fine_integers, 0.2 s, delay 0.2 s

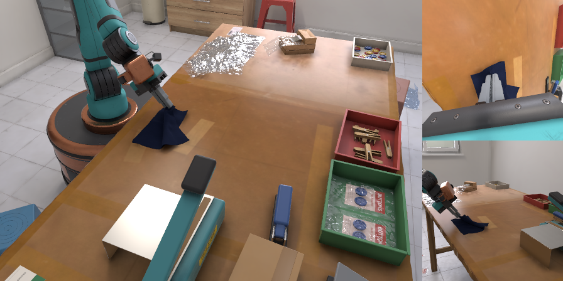R 573 156 33, 42 45 -79, 54 57 62, 2. Camera 1464 -61 633, -71 29 -64, 38 92 0
57304,15598,3252,10173,25648,8892,219

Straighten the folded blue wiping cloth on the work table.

56874,15215,2118,9974,25169,9650,66
